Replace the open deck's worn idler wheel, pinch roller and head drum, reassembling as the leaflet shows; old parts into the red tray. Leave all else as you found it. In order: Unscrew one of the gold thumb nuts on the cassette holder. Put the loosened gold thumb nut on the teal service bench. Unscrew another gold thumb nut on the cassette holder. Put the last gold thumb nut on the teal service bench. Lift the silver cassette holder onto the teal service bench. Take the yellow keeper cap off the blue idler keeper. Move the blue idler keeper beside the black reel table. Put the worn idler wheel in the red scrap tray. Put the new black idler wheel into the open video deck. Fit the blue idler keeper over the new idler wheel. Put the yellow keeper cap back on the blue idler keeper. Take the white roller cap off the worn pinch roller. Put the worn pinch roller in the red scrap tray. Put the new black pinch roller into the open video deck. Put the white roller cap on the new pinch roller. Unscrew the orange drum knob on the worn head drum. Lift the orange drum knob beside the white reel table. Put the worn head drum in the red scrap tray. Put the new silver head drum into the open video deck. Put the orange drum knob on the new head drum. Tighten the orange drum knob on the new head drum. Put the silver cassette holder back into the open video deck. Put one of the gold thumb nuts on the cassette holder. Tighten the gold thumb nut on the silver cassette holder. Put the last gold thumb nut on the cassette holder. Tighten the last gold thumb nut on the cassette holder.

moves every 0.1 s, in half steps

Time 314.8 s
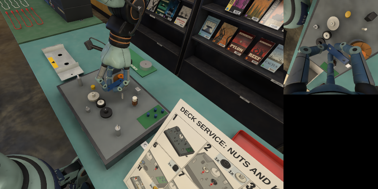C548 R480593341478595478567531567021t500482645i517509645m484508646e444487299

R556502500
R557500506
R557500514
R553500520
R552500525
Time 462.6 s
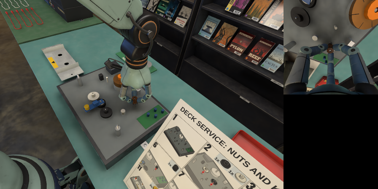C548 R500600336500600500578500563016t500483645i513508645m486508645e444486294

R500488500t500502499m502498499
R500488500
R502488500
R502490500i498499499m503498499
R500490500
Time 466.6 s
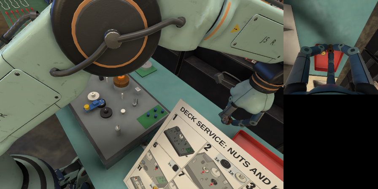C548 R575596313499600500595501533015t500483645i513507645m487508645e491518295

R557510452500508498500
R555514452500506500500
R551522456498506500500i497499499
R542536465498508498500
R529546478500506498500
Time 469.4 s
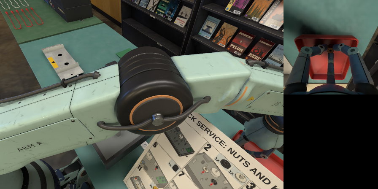C548 R590617301500600500598500518015t500484646i513508646m487508646e505541289

hold
R500504500
hold
R500500500
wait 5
Rm503498499
Rt500501500i499500500m501499500
Rt500499500i501500500m499500500
Rt500497500i503501500m498501500
Rt500496500i503502500m497502500
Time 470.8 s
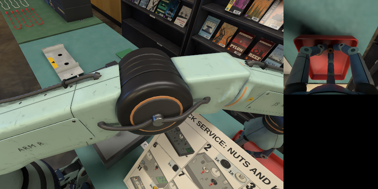C548 R590618301500600500598500518019t500482646i514508646m485509646e505541289

Ri503502500
Ri503502500m497502500
Rt500499500i503502500
Rt500499501i503501501m498501501
Rt500498501i502501501m498501501
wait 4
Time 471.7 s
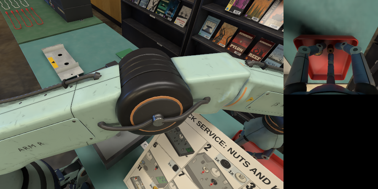C548 R590618301500600500598500518029t500477647i519511647m481511647e505541289

R498492500
R498484500
R498478500
R500474500
R500476500
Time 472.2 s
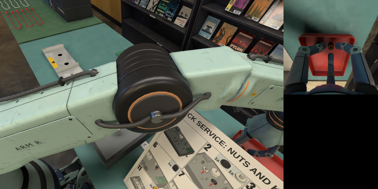C548 R590613301500600500598500518029t500477647i519511647m481511647e504539289

R500480500
R500474498
R500464498
R498450500
R492442507
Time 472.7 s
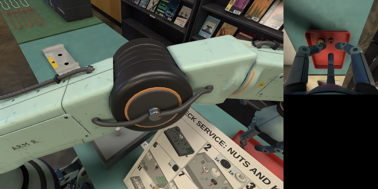C548 R589602301500600500598500518029t500477647i519511647m481511647e503537289

R478442524500498502500
R461448543500496502500
R446466556500494500500
R438486562500492500500
R436494562500492500500
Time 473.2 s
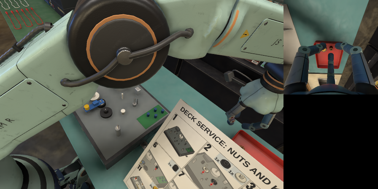C548 R577593314500600500597500523029t500477647i519511647m481511647e494522294

R434496565500492502500
R434494565500490502500
R436494564500490500500
R434494565500490500500
R434496565500488502500
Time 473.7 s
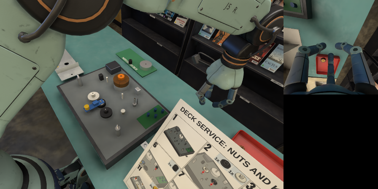C548 R559592332501600499595500532029t500477647i519511647m481511647e481509301

R436496566502488502500
R438494568502488502500
R438496568500488500500
R438500566500488500500
R440500566500488502500
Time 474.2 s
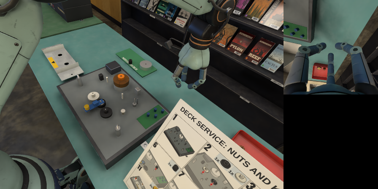C548 R542591350500600500590500543029t500477647i519511647m481511647e471504307

R442500566500488502500
R442500568502488502500
R443502570502490500500
R443506570500490500500
R443508572500488502500
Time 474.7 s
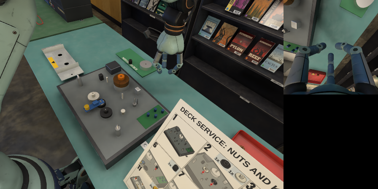C548 R526592369500600500585500552029t500477647i519511647m481511647e465503313

R445508572500488502500
R446506568500490500500
R445506570502490500500
R443508570502492500500
R443510570500492502500
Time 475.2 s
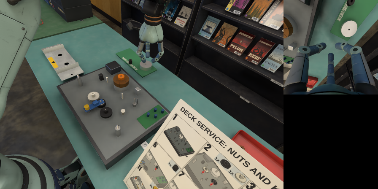C548 R511594389500600499580500560029t500477647i519511647m481511647e461506322

R445508570500492502500
R445508572502494500500
R445510574502496500500
R448516568
R454526561
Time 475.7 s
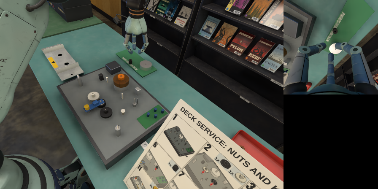C548 R496597408500600500578500563029t500477647i519511647m481511647e457513333

R465538546
R480548527
R491546511
R498538502i501500500m499500500
R500526500
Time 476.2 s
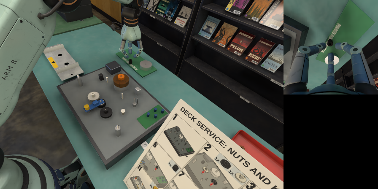C548 R492609413500600500578500563029t500477647i519511647m480511647e456519339

R500514498
R500506498
hold
hold
R498510500
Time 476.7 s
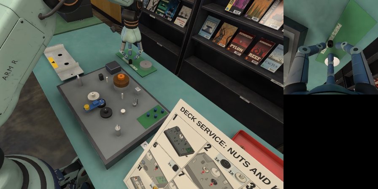C548 R492610413500600500578500563030t500477647i520511647m480511647e456519339

R498520498
R498524498
R498524498
R498522500
R498516502
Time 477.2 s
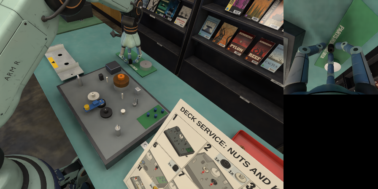C548 R491616412499600500578500563030t500477647i520511647m480511647e457521340

R500512502
R502508500
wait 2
Rt500501500m501500500
Rt500504498i495497498m505497498
Rt500502500i498499500m503499500
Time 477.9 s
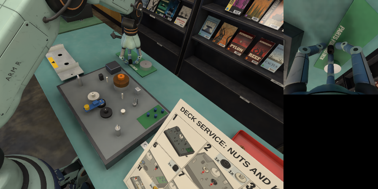C548 R492617413500600500578500563028t500479646i519511646m481511646e457522340

Rt500503499i496498499m504498499
Rt500502501i498499501m501499501
Rt500502499i497499499m503498499
Rt500501501i499500501m500500501
Rt500502499i497498499m504498499
Rt500503501i498499501m502499501
Rt500502499i497498499m503498499
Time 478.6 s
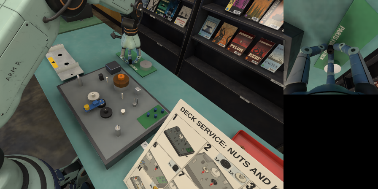C548 R492617413500600500578500563017t500483646i514508646m486508646e457521340

Rt500503499i496497498m504497498
Rt500504498i494497497m506496497
hold
Rm505497498
hold
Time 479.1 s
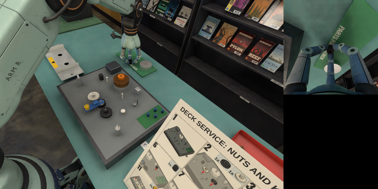C548 R492617413500600500578500563015t500484646i513507646m487507646e457521340

Ri496497498
hold
hold
R500498500
R500494498
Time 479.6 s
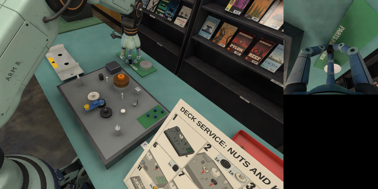C548 R492617413500600500578500563015t500484646i513507646m487507646e457521340

R500488498
R500486500
hold
hold
R500500500
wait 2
R500498500
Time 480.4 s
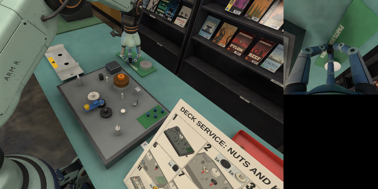C548 R492615412500600500578500563015t500484646i513507646m487507646e457520340

R500496500
R500490500
R502484500
R500480500
R500476502
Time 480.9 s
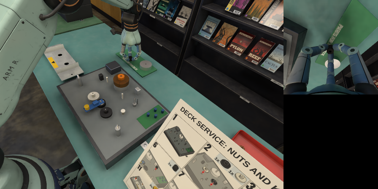C548 R492612412500600500578500563015t500484646i513507646m487507646e456519339

R500470502
R498466500
R498462500
R500458498
R500454494
